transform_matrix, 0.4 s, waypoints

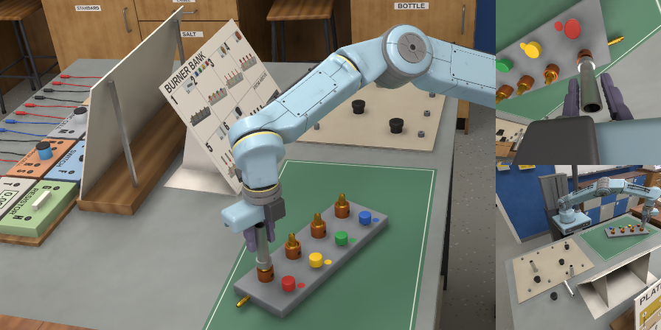R 598 400 114, 0 0 -100, 60 80 0, 31. Base. Camera 261 1320 860, 31 -80 -52, -95 -30 -11
matrix: -0.798 0.602 0.002 0.598 0.602 0.798 -0.002 0.400 -0.003 -0.001 -1.000 0.114; gripper: 0.031
base: 0.000 0.000 0.000

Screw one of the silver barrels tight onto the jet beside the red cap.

matrix: -0.984 0.180 0.003 0.604 0.180 0.984 -0.001 0.398 -0.004 -0.001 -1.000 0.114
